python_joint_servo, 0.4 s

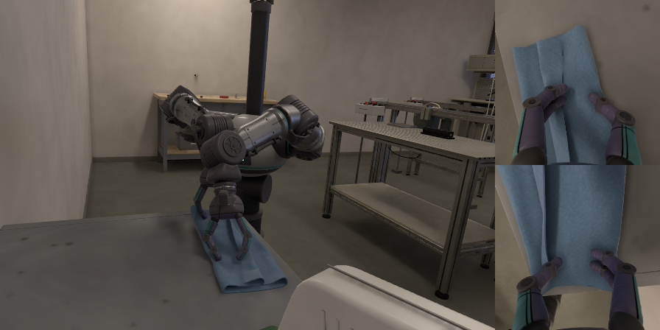R joints 115 -16 60 50 -49 -74 105, 380 89 913, 7 7 -99, 67 -74 0, 30, tips 0 -23 96, 8 20 97, -8 18 96. L joints 115 7 32 50 118 60 -40, 521 197 914, 38 31 -87, 36 -92 -17, 23, tips 0 18 96, 8 -16 97, -8 -17 97. Torso joints 242. Camera 988 417 1193, -89 -38 -24, -40 91 6
right.servo_j([2.002, -0.285, 1.039, 0.881, -0.848, -1.290, 1.824])
right.gripper.move(0.030)
right.move_thumb(0.000, -0.023, 0.096)
right.move_index(0.008, 0.020, 0.097)
right.move_middle(-0.008, 0.018, 0.096)
left.servo_j([2.012, 0.130, 0.560, 0.864, 2.053, 1.053, -0.695])
left.gripper.move(0.023)
left.move_thumb(0.000, 0.018, 0.096)
left.move_index(0.008, -0.016, 0.097)
left.move_middle(-0.008, -0.017, 0.097)
torso.move(0.242)

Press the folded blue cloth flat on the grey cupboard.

right.servo_j([2.001, -0.297, 1.039, 0.880, -0.844, -1.286, 1.833])
right.gripper.move(0.054)
right.move_thumb(0.000, -0.032, 0.095)
right.move_index(0.008, 0.029, 0.097)
right.move_middle(-0.008, 0.038, 0.096)
left.servo_j([2.045, 0.173, 0.548, 0.952, 2.034, 0.988, -0.650])
left.gripper.move(0.043)
left.move_thumb(0.000, 0.032, 0.096)
left.move_index(0.008, -0.023, 0.097)
left.move_middle(-0.008, -0.023, 0.097)
